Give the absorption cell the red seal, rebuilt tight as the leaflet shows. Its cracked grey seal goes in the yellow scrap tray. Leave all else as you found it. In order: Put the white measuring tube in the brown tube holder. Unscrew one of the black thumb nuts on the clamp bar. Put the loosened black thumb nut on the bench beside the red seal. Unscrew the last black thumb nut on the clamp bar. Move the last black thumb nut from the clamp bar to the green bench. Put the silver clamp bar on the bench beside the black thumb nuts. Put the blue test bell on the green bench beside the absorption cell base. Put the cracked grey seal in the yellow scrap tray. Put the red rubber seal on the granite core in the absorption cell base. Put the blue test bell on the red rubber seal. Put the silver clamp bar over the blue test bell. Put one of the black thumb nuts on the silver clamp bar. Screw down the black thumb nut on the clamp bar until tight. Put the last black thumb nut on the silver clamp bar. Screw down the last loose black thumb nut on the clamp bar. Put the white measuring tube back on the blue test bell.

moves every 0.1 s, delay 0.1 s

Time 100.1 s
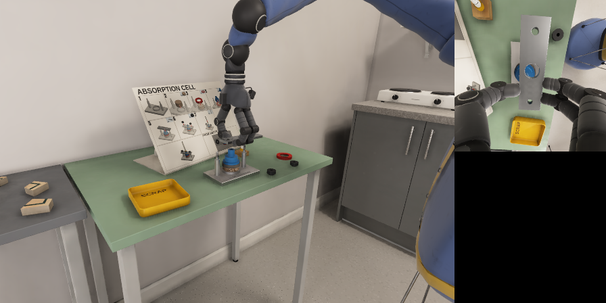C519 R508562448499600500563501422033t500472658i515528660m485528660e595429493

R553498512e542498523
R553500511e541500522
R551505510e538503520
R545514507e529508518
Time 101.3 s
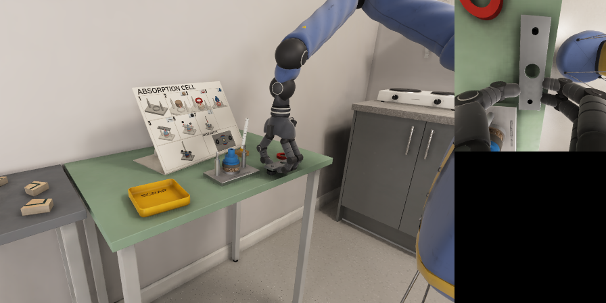C519 R542587456500600500563500422033t500472658i515528660m485528660e614442513

Rt500498500i500502500m500502500
Rt500497500i500503500m500503500
Rt500496500i500504499m500503499
Rt500494502i500505501m500505501
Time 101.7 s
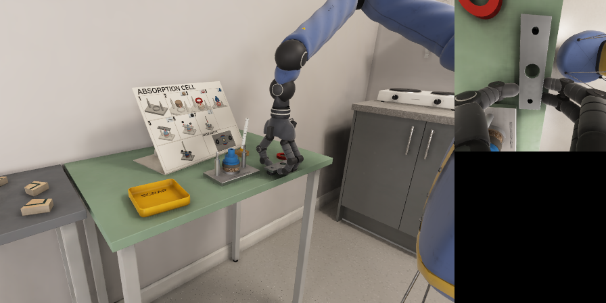C519 R542588456500600500563500422040t500469658i515531660m485531660e613443513

hold
Rt500497501
hold
Rt500499500
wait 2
R500487498
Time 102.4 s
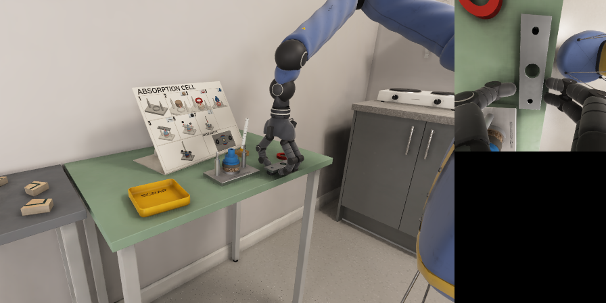C519 R542588456500600500563500422050t500463660i515536661m485536661e613443513

R500474498t500504499i500496499m500496499
R500460498t500505499i500495499m500495499e519476493
R500452498t500505499e521471490
R494450498t500502499i500495499m500496499e518472488
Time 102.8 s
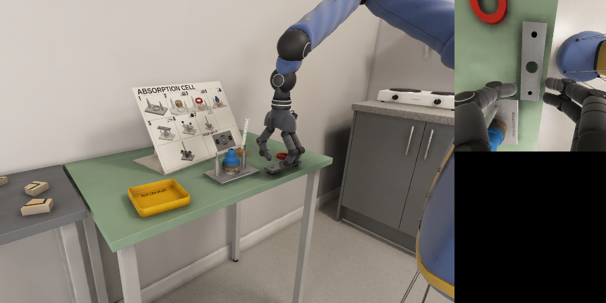C519 R542579456500600500563500422044t500466660i515533661m485533661e618437511

R485454497t500502499i500499499m500499499
R470467496t500507497i500495498m500495498
R456480496t500503500i500497500m500497500
R448492495t500505498i500495499m500495499e462499482
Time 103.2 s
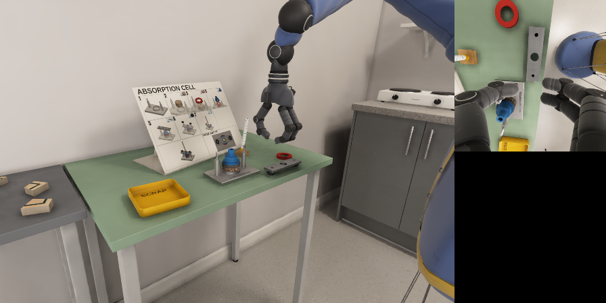C519 R538562455499600500563500422039t500469659i515530660m485530660e621427506

R447498494t500512495i500489496m500489496
R450501494t500501500i500498500m500498500
R453504494t500505499i500494499m500494499
R465515496t500493504i500506503m500506503
